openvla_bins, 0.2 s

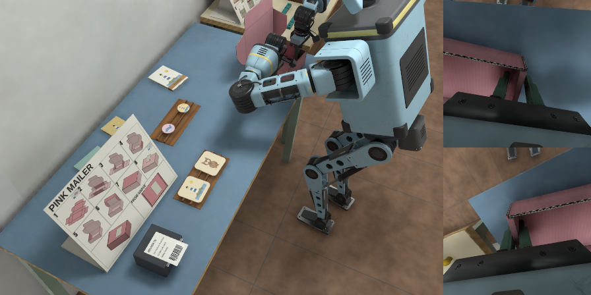R 358 -439 1923, 0 63 78, -58 63 -51, 9. L 216 -285 1793, 0 64 77, -59 62 -52, 32. Base. Camera 2041, 0 -64 -77

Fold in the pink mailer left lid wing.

128 128 129 128 128 128 0 128 115 111 128 129 127 74 128 128 128
